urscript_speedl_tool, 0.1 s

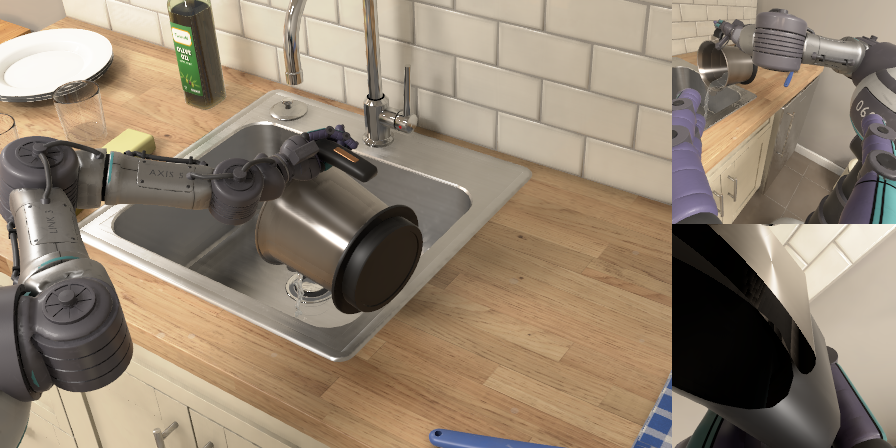R -42 691 1109, 78 0 63, -45 -70 56, 0, tips 0 11 87, 8 -14 89, -8 -16 88. L -611 611 984, 98 7 -16, -15 -11 -98, 83, tips 0 50 96, 8 -49 97, -8 -49 97. Camera 934, -5 60 80, 100 8 0

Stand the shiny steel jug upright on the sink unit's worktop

speedl(in_tool([-0.003, 0.000, 0.006, -0.04, -0.04, -0.12]), a=5) # right
rq_move(255) # right
set_thumb([0.000, 0.000, 0.000]) # right
set_index([0.000, -0.002, -0.009]) # right
set_middle([0.000, 0.000, 0.000]) # right
speedl(in_tool([0.000, 0.000, 0.000, 0.00, 0.00, 0.00]), a=5) # left
rq_move(0) # left
set_thumb([0.000, 0.000, 0.000]) # left
set_index([0.000, 0.000, 0.000]) # left
set_middle([0.000, 0.000, 0.000]) # left
